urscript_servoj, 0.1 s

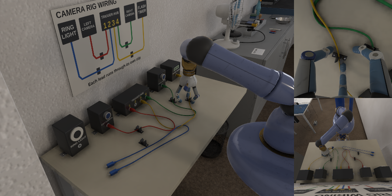R joints -18 66 -62 93 -115 -63 126, 535 -183 798, 0 0 -100, 99 -16 0, 56, tips 0 -36 147, 31 18 147, -31 18 147. Torso joints 500. Base. Camera 72 730 1456, 53 -66 -54, -80 -60 -5
servoj([-0.3095, 1.1549, -1.0825, 1.6212, -2.0060, -1.1060, 2.1967])
rq_move(155)
set_thumb([0.000, -0.036, 0.147])
set_index([0.031, 0.018, 0.147])
set_middle([-0.031, 0.018, 0.147])
set_torso([0.500])
set_base([0.000, 0.000, 0.0000])

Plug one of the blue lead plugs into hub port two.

servoj([-0.3096, 1.1516, -1.0821, 1.6220, -2.0105, -1.1063, 2.1815])
rq_move(156)
set_middle([-0.032, 0.018, 0.146])
set_base([0.000, 0.000, 0.0005])
